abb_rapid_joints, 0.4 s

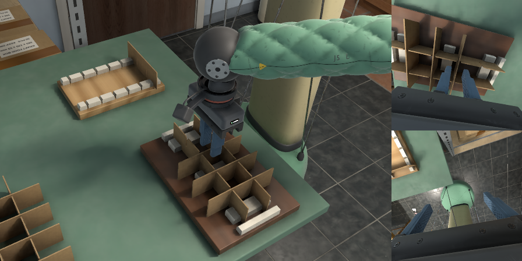R joints 61 42 -80 144 -110 101 -82, 420 -81 239, 0 0 -100, 0 -100 0, 110. L joints 13 77 -38 120 66 -76 43, 534 489 81, 0 0 -100, 6 -100 0, 24. Torso joints 813. Camera 887 974 696, -39 -60 -70, -87 50 6
T_ROB_R: MoveAbsJ [61.5,41.8,-79.8,144.0,-110.3,101.3,-81.7], vmax, fine, tool0;
T_ROB_R: g_MoveTo 110.0;
T_ROB_L: MoveAbsJ [13.0,76.6,-37.8,120.2,65.5,-76.4,42.7], vmax, fine, tool0;
T_ROB_L: g_MoveTo 24.2;
Set_torso [813.4];

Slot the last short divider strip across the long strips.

T_ROB_L: MoveAbsJ [14.9,77.9,-37.2,122.9,67.4,-78.5,37.2], vmax, fine, tool0;
